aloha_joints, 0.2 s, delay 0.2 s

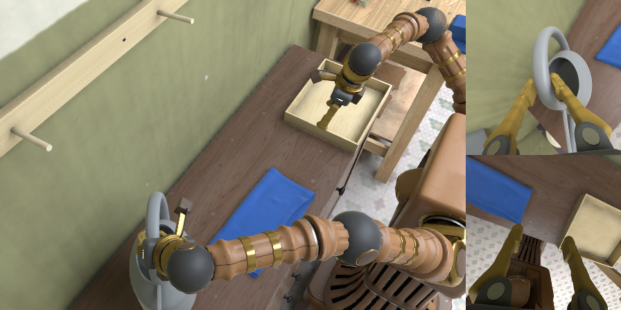R joints 128 12 89 90 115 93 -109, 414 13 258, 21 3 -98, 12 -99 -1, 70. L joints 144 28 -46 37 -129 82 80, 547 581 338, 65 -24 -72, -64 -69 -35, 21. Torso joints 246. Camera 237 814 1106, 30 -51 -80, -85 -53 2
[2.513, 0.495, -0.794, 0.654, -2.253, 1.437, 1.388, 0.21, 2.240, 0.215, 1.558, 1.566, 2.008, 1.620, -1.895, 0.70, 0.246]

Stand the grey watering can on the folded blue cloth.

[2.699, 0.344, -0.713, 1.012, -2.313, 1.481, 1.133, 0.00, 2.240, 0.218, 1.559, 1.571, 2.008, 1.618, -1.893, 0.70, 0.246]
